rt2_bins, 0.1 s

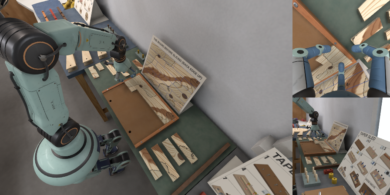R 342 208 58, 9 5 -99, 87 48 10, 58, tips 0 -37 138, 32 19 139, -32 19 138. Base. Camera 208 -352 693, 23 49 -84, 90 -44 0

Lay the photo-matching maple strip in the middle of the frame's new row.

0 125 137 129 127 128 164 151 128 128 128 128 128 128 128 128 128 128 128 128
